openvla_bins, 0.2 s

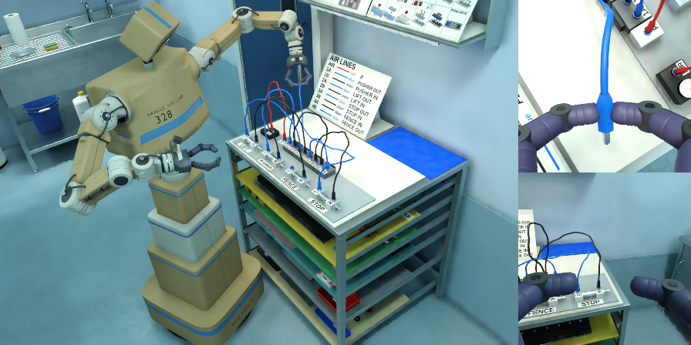R -125 -57 1453, 96 -18 22, 28 54 -79, 40, tips 0 -29 130, 0 28 131. L 184 -390 2101, 12 98 16, -99 11 3, 6, tips 0 12 129, 0 -10 130. Base. Camera 1157, -10 -81 -58

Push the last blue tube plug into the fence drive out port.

128 128 128 128 128 128 82 128 128 128 128 128 128 122 118 92 101 148 145 0 128 128 128 128 128 128 128 128 128
